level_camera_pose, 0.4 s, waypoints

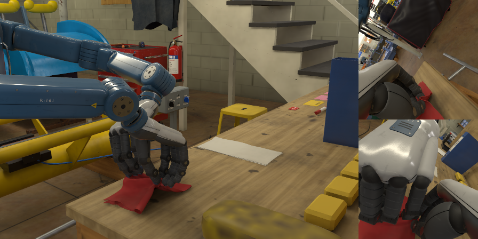R -58 425 909, 2 100 2, 73 -3 69, 0, tips 24 63 173, 30 83 178, 6 78 177, -17 76 173, -39 79 155. L -129 427 977, 17 95 -27, 74 6 67, 0, tips 23 -64 173, 30 -83 179, 6 -77 176, -18 -75 172, -39 -79 155. Camera 1345, 0 28 96, 100 1 0
R486606477502600502573497569000t500500500i500500500m500500500r500500500l500500500 L468607494517595473574506567000t500500500i500500500m500500500r500500500l500500500

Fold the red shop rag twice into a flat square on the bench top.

R483590473502600502573498569000t500515494i499484495m500496498r500499500l500499500 L464590490517595473574506567000t500498500i500511497m500500501r500501500l500501500
